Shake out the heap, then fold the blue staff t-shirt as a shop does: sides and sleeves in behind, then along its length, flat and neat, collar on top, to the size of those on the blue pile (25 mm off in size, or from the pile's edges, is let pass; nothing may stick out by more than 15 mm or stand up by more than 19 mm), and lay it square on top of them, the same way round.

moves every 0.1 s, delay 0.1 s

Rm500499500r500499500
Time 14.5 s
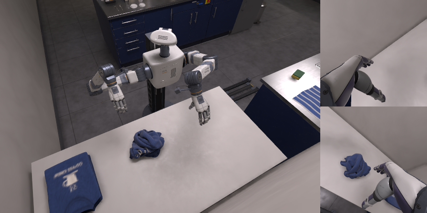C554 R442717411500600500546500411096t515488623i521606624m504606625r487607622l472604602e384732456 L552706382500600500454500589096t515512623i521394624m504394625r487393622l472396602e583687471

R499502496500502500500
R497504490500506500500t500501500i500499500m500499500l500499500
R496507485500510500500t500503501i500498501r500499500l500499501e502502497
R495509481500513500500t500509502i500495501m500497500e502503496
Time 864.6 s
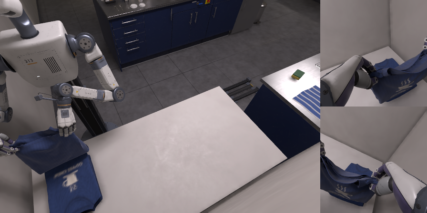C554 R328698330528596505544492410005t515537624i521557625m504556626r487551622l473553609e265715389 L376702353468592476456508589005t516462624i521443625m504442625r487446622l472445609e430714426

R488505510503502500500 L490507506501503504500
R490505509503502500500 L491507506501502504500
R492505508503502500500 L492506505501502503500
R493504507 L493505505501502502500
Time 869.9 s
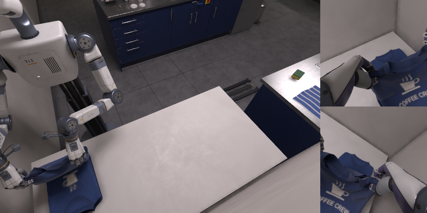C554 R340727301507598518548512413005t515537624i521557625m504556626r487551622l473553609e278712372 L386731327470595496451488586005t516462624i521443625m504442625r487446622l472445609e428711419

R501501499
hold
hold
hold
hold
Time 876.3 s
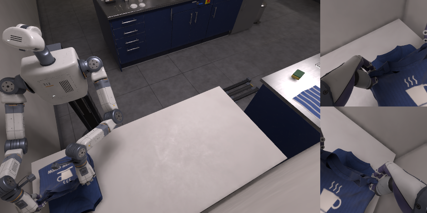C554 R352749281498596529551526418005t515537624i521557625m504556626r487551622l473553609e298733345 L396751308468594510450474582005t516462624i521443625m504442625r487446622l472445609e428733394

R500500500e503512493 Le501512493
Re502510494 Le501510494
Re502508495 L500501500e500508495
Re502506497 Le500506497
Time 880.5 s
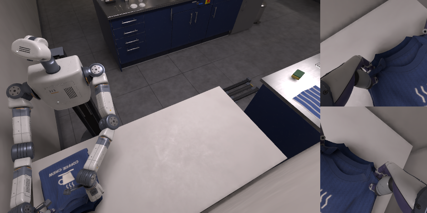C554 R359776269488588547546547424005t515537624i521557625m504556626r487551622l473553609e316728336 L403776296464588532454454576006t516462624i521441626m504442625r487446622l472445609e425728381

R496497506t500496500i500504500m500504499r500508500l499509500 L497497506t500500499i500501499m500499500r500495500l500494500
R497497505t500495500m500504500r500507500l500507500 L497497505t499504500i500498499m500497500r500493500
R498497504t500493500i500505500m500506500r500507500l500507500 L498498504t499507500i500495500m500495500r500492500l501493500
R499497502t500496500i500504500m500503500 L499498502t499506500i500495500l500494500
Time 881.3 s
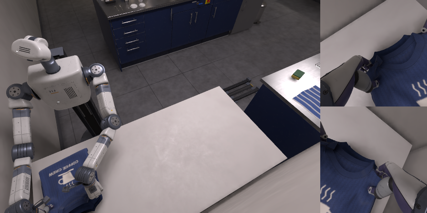C554 R357774272488588547546547424023t515528624i521566625m504566625r487566621l472567609e312733338 L402774299464587532454453576023t515472624i521434625m504435625r487434622l472432609e427730383

R500499499t500496500i500503500m500504500r500504500l500504500 L500498499t500504500i500496500m500496500r500496500l500496500
R501499498 L501499498i500497500
Ri500502500l500502500 L501499498m500498500r500497500l500498500
R501499498499500500500 L501499498499500500500
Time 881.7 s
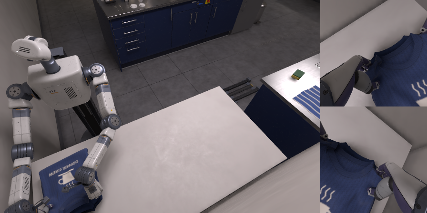C554 R357773271488587547546547424030t515524624i521569625m504570625r487570622l472572609e312732337 L402774298464587532454453576031t515476624i521430625m504430625r487430622l472428609e427729382

R502499497498500499500t500499500i500501500m500501500r500501500l500501500 L502499497498500499500t500501500i500499500m500499500l500499500
R502499495497500498500 L503499495497500498500
R503499494497500498500t500499500i500501500l500501500 L504499493497500498500l500499500
R504499492497500498500 L504499492497500498500
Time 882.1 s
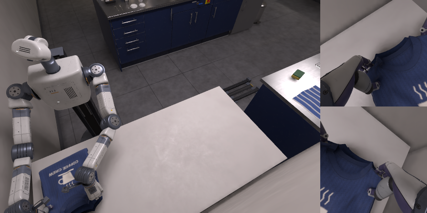C554 R358773270489589544546544423032t515523624i521571625m504571625r487571622l472573609e313732337 L403773296465589530454456577033t515477624i521429625m504429625r487429622l472427609e427729382

R505499490497500498500t500499500m500501500r500501500l500501500 L504499490497500498500t500501500i500499500m500499500r500499500l500499500
R505499490497501499500 L505498489497500498500
R505499489497501499500t500499500i500501500l500501500 L506498488498500498500t500501500l500499500
R506499489497500498500 L506499488498500498500e497487494
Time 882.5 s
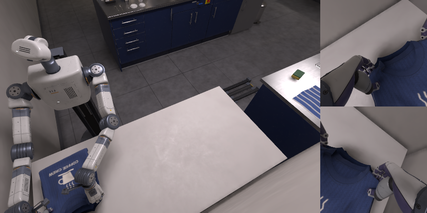C554 R360773266491591541547540421034t515523624i521571625m504572626r487572622l472574609e314729337 L405773292468591526453460579034t515478624i521428625m504428625r487428622l472426609e426727381

R506499488497500498500t500499500m500501500r500501500l500501500 L506499488497500498500t500501500i500499500m500499500r500499500l500499500e499487495
R505500489497500498500 L506499489497500499500e499489496
R505498489496500498500 L505498489497500499500e497491496
R505498491496500498500 L505498490496500498500e499494497
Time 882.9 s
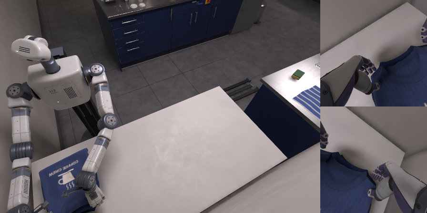C554 R362772261494593537548536420036t514522624i521572625m504573626r487573622l472575609e317725335 L408772288470592523452464580036t515478624i521427625m504428625r487427622l472425609e424722379

R505497491495500497500 L504497490495500497500e502495500
R505497491494500497500 L504496491494500496500e504496500
R504497491494500497500 L504496491494500496500e505495500
R504496491494500497500 L505496491494500497500
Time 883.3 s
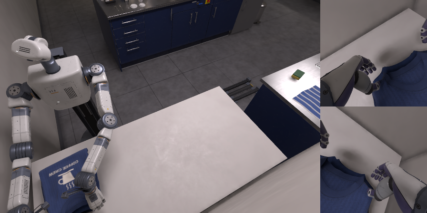C554 R365771257497595531549528418036t514522624i521572625m504573626r487573622l472575609e317724335 L410771284474595517451472582036t515478624i521427625m504427625r487427622l472425609e425719378

R504496491494500497500 L505496491494500497500
R504496491494500497500 L504496491494500497500
R504495491495500496500 L504496491495500497500
R504495491495500496500 L504495491495500497500
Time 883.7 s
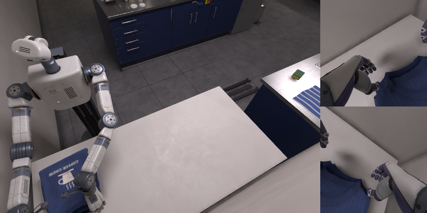C554 R367770253502597523550519416036t514522624i521572625m504573626r487573622l472575609e317725335 L412770280478597510450480584036t515478624i521427625m504427625r487427622l472425609e426719378

R504495491495500497500 L504495492495500497500
R503497495496500498500 L502497495496500498500
hold
hold
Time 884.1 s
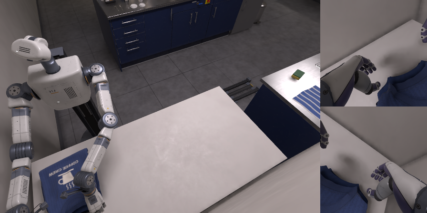C554 R368768250505598517551512415036t514522624i521572625m504573626r487573622l472575609e317725335 L413768277482598504449487585036t515478624i521427625m504427625r487427622l472425609e426718378

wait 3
R500500500
R500497500e500495499 L500496500e501494500
R500490500e500488499 L500490500e501488500
R500483500e500482500 L500483500e501481500
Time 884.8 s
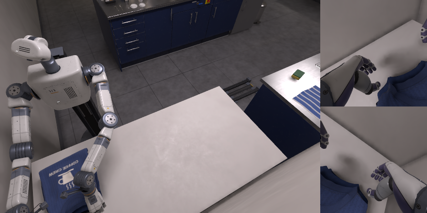C554 R368767250506598517551512415036t514522624i521572625m504573626r487573622l472575609e317725335 L413767277482598504449487585036t515478624i521427625m504427625r487427622l472425609e426718378

R500477500e501477500 L500478500e500478500
R500472500e500475499 L500472500e501475500
R500470500e500475499 L500470500e501474500
R500474500e500476500 L500474500e501476500
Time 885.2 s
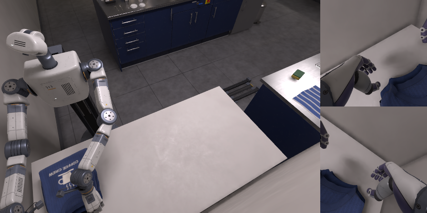C554 R368757250506598517551512415036t514522624i521572625m504573626r487573622l472575609e317716335 L413757277482598504449487585036t515478624i521427625m504427625r487427622l472425609e426709378

R500476500e500476500 L500476500e500476500
R500477500e500476500 L500477500e500476500
R500476500e500476500 L500476500e500476500
R500476500e500476500 L500476500e500476500
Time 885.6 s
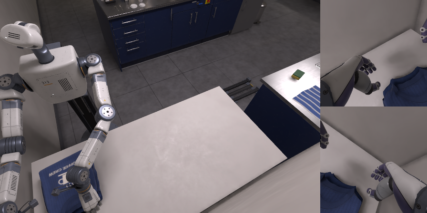C554 R368747250506598517551512415036t514522624i521572625m504573626r487573622l472575609e316707335 L413747277482598504449487585036t515478624i521427625m504427625r487427622l472425609e427699378

R500477500e500476500 L500477500e500477500
R500477500e500476500 L500477500e500477500
R500477500e500476500 L500478500e500477500
R500480500e501477500 L500480500e499478500
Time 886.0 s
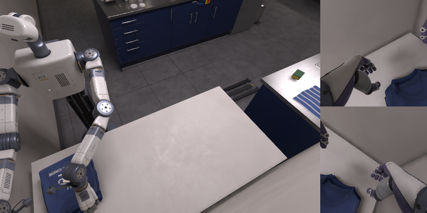C554 R368738250506598517551512415036t514522624i521572625m504573626r487573622l472575609e316697335 L413738277482598504449487585036t515478624i521427625m504427625r487427622l472425609e427690378

R500487500e501482501 L500487500e499483500
R500495500
hold
hold
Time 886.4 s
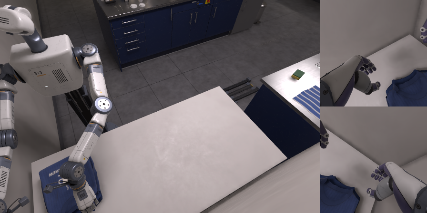C554 R368733250506598517551512415036t514522624i521572625m504573626r487573622l472575609e317690335 L413733277482598504449487585036t515478624i521427625m504427625r487427622l472425609e426683378

hold
hold
hold
R497499505t501499500i500501500l500501500 L498499505t500501500m500499500r500499500l500499500
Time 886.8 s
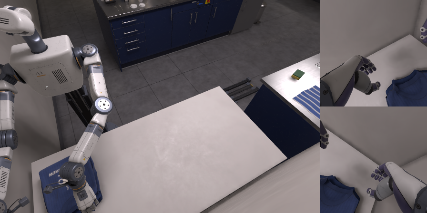C554 R368733250506598517551512415036t514522624i521572625m504573626r487573622l472575609e317690335 L413733277482598504449487585036t515478624i521427625m504427625r487427622l472425609e426683378

R495500511499501501500t501498500i500502500m500501500r500501500l500502500 L497499511500501499500t500502500i500499500r500498500l500498500
R492501516 L495500516499501498500
R491500519499501500500t500497501i500502500m500502500r500502500l501502500 L494500519499501498500t501503500i500498500m500498500r500498500l501498500
R490500521499501500500 L494500522500501498500
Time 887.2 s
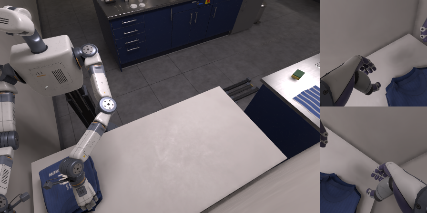C554 R366733255505599516550511414039t515520624i521574625m504574626r487574622l472576609e313697338 L412733281483599503449489586039t514480624i521426625m504426625r487425622l472424609e431686380

R489500523498501501500t500498500i500502500m500503500r500503500l500502500 L493500523500502498500t500502500i500498500m500497500r500498500l500498500
R488500524498501501500 L493500523i500498500
R488500525t500498500i500502500m500502500r500502500l500503500 L492501524499502499500t500502500i500497500m500498500r500498500l500498500
R488500525499501500500t500498500l500502500 L492500525499502498500l500498500e517507512
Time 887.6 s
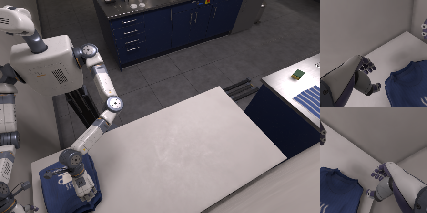C554 R361733264505599513549509413044t515518624i521576625m503577626r487577622l472578609e305708343 L409733290486599503451491587044t515482624i521424625m504423625r487423622l472421609e438690386

R488501525498501501500t500497500i500502500m501502500r500502500l500502500 L492500525t500503500i500498500m500498500r500498500l500498500
R488501525498501501500t500498500 L493500524500501498500l500498500
R489500523499501500500t500498500i500502500m500502500r500502500l500502500 L493501523500501498500i500498500m501498500r500498500l500498500
R489500521499501500500 L493501522500502498500
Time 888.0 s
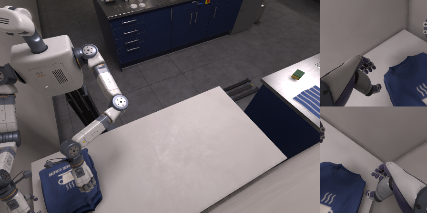C554 R356733274504599510547507412049t515515624i521578625m504579626r487579622l472581609e298717349 L406733300489599501452493588049t515485624i521422625m504421625r487421622l472419609e444694391

R490500519499501501500t500499500i500502500m500502500r500502500l500502500 L494500520500501498500t500502501m500499500r500498500l500499500
R492501518t500499500 L494500517500501499500
R494500514 L495500514500501499500t500501500
R496500508500500500500 L498500508
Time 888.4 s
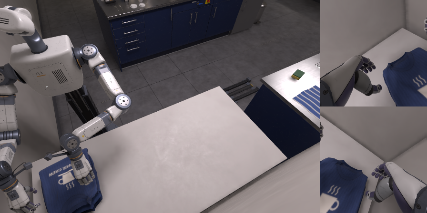C554 R352733281504600508546506411052t515514625i521580625m504581626r487581622l472583609e292721354 L403733308491600501454495588052t515487625i521420625m504420625r487419622l472418609e447696394

L499500503
R500501500
hold
hold
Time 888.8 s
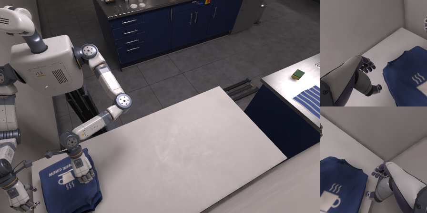C554 R351733283504600508546505411052t515514624i521580625m504581626r487581622l472583609e291722355 L403734309492600501454495589052t515487624i521420625m504420625r487419622l472418609e448697395

R498500504t500498500i500501500m500501500r500501500l500501500 L501500506t500501500i500498500m500498500r501499500l500498500
R496500508t500497500i500503500m500503500r500503500l500503500 L502500512t500503500i500496500m500496500r501497500l500496500
R494500512t500497500 L504500518r500497500
R493500514t500496500i500504500m500504500r501504500l500504500 L504500521t500504500i500496500m500496500r500496500l500496500e513501512
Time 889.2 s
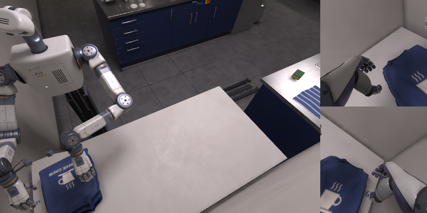C554 R350734285504600508546505411056t515512625i521582625m504583626r487583622l472585609e290723356 L403734312491600501454495589056t515488624i521418625m504417625r488417622l472414609e449697396

R492499516l501502500 L504500523e514500513
R492500517t500495500i500505500m500504500r500504500l501503499 L505500524t500505500i500496500m500496500r500496500l501497499
R491500518r500503500 L505501526
R491501518500500500500t500495500i500504500m500504500r500505500l500504499 L505501528t500505500i500496500m500496500r500495500l500496499
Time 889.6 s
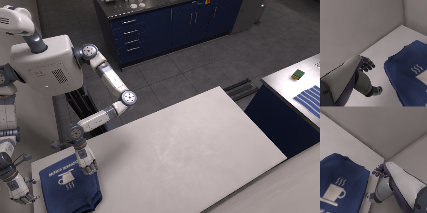C554 R347734291504600508546505411065t515507625i521587626m504587626r488587622l473589609e286725360 L405734322492600501454495589065t515493624i521413625m504413625r488413622l473412609e455698402

R491501519i500503500 L505500528m500497500
R491500518t500496500i500504500m500505500r500504500l500504499 L506499527t500504500i500496500m500496500r500496500l499494498
R491500518 L505500526m500497500
R491500517t500496500i500504500m500504500r500504500l500503499 L505501526t500504500i499496500m500496500r500496500l500496498
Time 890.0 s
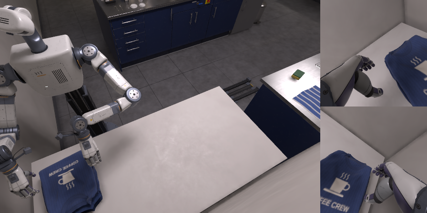C554 R343734298504600507546505411074t515502625i521592626m504592626r488592622l473593608e281728365 L407734333491600501454495589074t515498624i522409626m504409625r488408622l472407608e460699409

R492501516 L504501525
R493500515t500497500i500503500m500503500r500503500l500503499 L504500522t500503500i500497500m500497500r500497500l500497499
R494500513 L504500519e509497511
R495500510 L503501515
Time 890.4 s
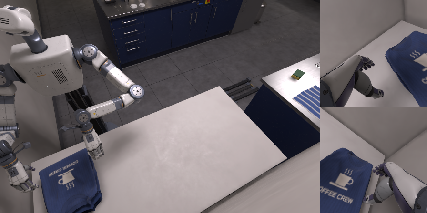C554 R340734304504600508546505411081t515499625i521595626m504595626r488595622l473596607e277730369 L408734342491600501454495589081t514501624i521405626m504405625r488405622l473407608e464700416

R497501506 L501501509
hold
L500500500
hold
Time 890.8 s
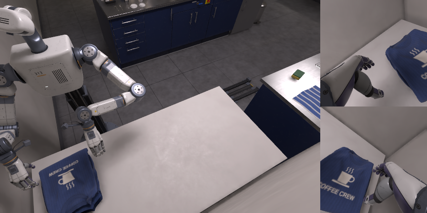C554 R339734307504600508546505411083t514498625i521596626m504596626r488596622l473596606e276731371 L409734346491600501454495589083t514502624i521405626m504404625r487404622l472404607e466700418

hold
Lt505498501i500497499m500499500
Lt531481501i501486496m500490500r500496499l500499499
Lt553453488i503468486m500474497r499483496l498495498
Lt551430469i505460476m501461490r497472491l494487493
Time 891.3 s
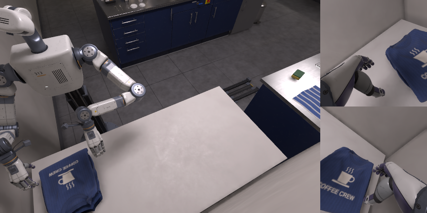C554 R339734307504600508546505411083t514498625i521596626m504596626r488596622l473596606e276731371 L409734346491600501454495589082t525498626i521399624m504401626r487403622l473404607e466700418

Lt518421455i504472480m501457479r496465484l489477483
Lt487438460m501471481r497473484l490477480
Lt478466479i501494493r498486489l494486486
Lt490490494m500495495r499492492l497494493
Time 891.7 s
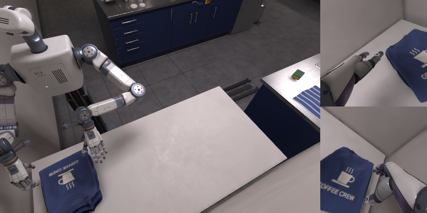C554 R339734307504600508546505411083t514498625i521596626m504596626r488596622l473596606e276730371 L409734346491600501454495589038t571409581i526360601m504351607r484364606l463383593e466700418

Lt494497499r499495494
L503501501500502500500l500499499
L507503503499505500500
L511505505499507499500t499499500m500500499l500499499
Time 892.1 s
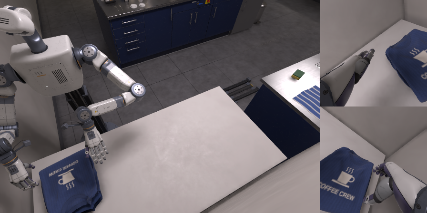C554 R339734307504600508546505411083t514498625i521596626m504596626r488596622l473596606e276730371 L409734346492600501455495589030t557397574i527357597m505346602r482356598l460377585e466700419

L513506506499509499500l499499499
L514507506499511499500m500500499
L515508505499511499500
L516510505498512499500m500500501
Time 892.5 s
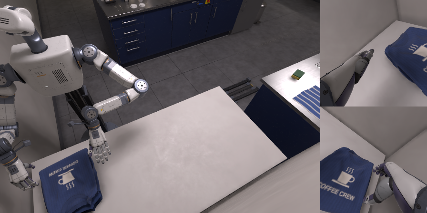C554 R339734307504600508546505411083t514498625i521596626m504596626r488596622l473596606e276731371 L414736348493600501466497594030t556396574i527357597m505347601r482355597l460376584e471698426

L516511505498513499500
L517512505498514499500
L517514505498515499500
L517516504498515499500
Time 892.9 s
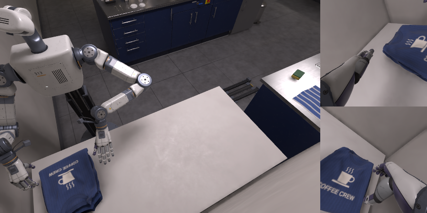C554 R339734307504600508546505411083t514498625i521596626m504596626r488596622l473596606e276731371 L420741350495600500484499599030t556396574i527357597m505346602r482355597l460376584e476695436

L517517503498515499500m500500499
L516518502498516499500
L515519501498517499500m500500499
L513520499498516499500
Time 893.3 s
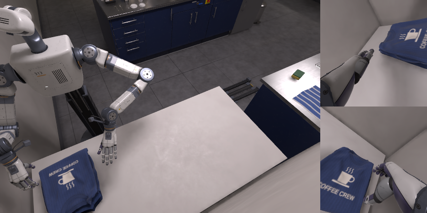C554 R339734307504600508546505411083t514498625i521596626m504596626r488596622l473596606e276731371 L426746351496600498503502600029t556396574i527357597m505347602r482355597l460376584e479692444

L511520498498516499500
L509521497498517499500
L507521495498517499500e501495494
L505523494497517500500e500496491
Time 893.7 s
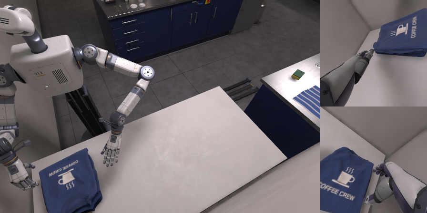C554 R339734307504600508546505411083t514498625i521596626m504596626r488596622l473596606e276731371 L432756351498600497529504596029t556396574i527357597m505347602r482355597l460376584e480690446

L505524494497517502500
L505526493497516503500
L506526491497516503500
L505527491496515503500
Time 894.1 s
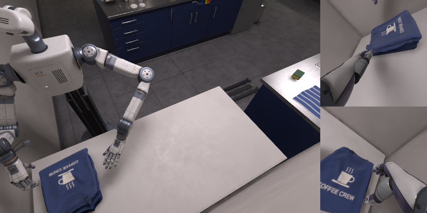C554 R339734307504600508546505411083t514498625i521596626m504596626r488596622l473596606e276730371 L434765348495600494550508586029t556396574i527357597m505347602r482355597l460376584e479689441

L505527490496515503500
L505528490497515502500
L504527490497515502500
L504527491497514502500
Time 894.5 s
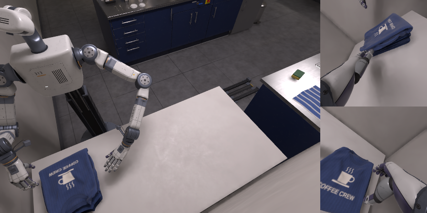C554 R339734307504600508546505411083t514498625i521596626m504596626r488596622l473596606e276730371 L436776344489599491567514573029t556396574i527357597m505347601r482355597l460376584e475698436

L504526490497513502500
L504525490497512502500
L503523491497511502500
L503521492498510502500
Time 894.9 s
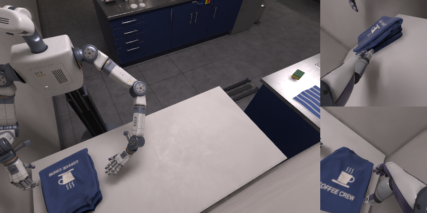C554 R339734307504600508546505411083t514498625i521596626m504596626r488596622l473596606e276730371 L437787340484598490578519559029t556396574i527357597m505347601r482355597l460376584e466708429

L502520493498509501500
L501515494499506501500
hold
L501501499
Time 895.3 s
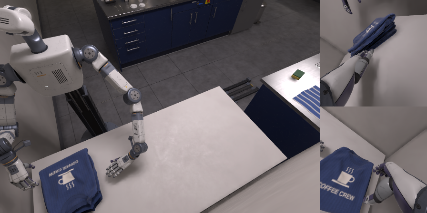C554 R339734307504600508546505411083t514498625i521596626m504596626r488596622l473596606e276730371 L438795337480597489584523549029t556396574i527357597m505347601r482355597l460376584e457713420

hold
hold
L499497501501500497500
L497495503502501494500e513490505
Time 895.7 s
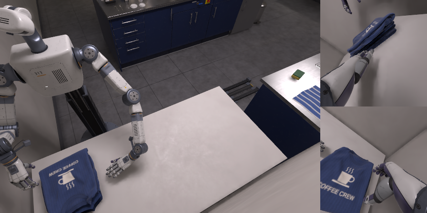C554 R339734307504600508546505411083t514498625i521596626m504596626r488596622l473596606e276730371 L438795337480597489585523548029t556396574i527357597m505347601r482355597l460376584e456713419

L496492505504501493500
L496491506504500492500
L495491507505500491500
L494491507505500491500
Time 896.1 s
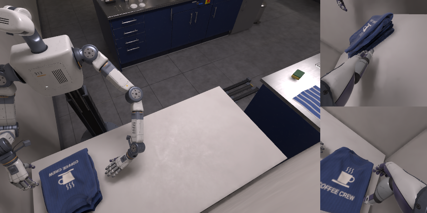C554 R339734307504600508546505411083t514498625i521596626m504596626r488596622l473596606e276731371 L437792339489599494587513549029t556396574i527357597m505347601r482355597l460376584e462708421

L493489507505500490500
L494489507506501489500
L493489507506501488500
L493490508506501488500
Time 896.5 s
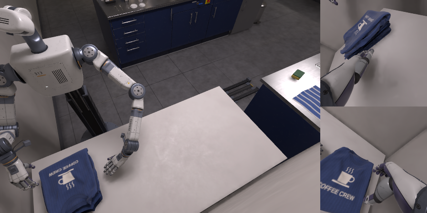C554 R339734307504600508546505411083t514498625i521596626m504596626r488596622l473596606e276731371 L435788342503600501587496548029t556396574i527357597m505347601r482355597l460376584e466702422

L491489508507500488500
L491489508507500488500
L491490507507501488500
L491491508507501487500e498484484
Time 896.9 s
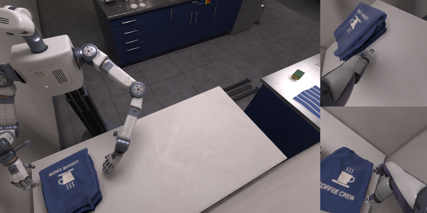C554 R339734307504600508546505411083t514498625i521596626m504596626r488596622l473596606e276731371 L433784346520597510585477547029t556396574i527357597m505347601r482355597l460376584e468695418

L490491507507500487500
L488491506507500487500
L486492505507500487500
L485493504506500488500
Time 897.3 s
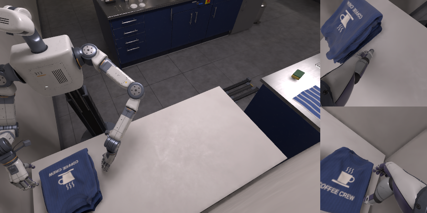C554 R339734307504600508546505411083t514498625i521596626m504596626r488596622l473596606e276730371 L429780349537591520580458543029t556396574i527357597m505347601r482355597l460376584e467690411

L484493503506500488500
L483493502506500488500
L483494501506500489500
L484495502505500490500
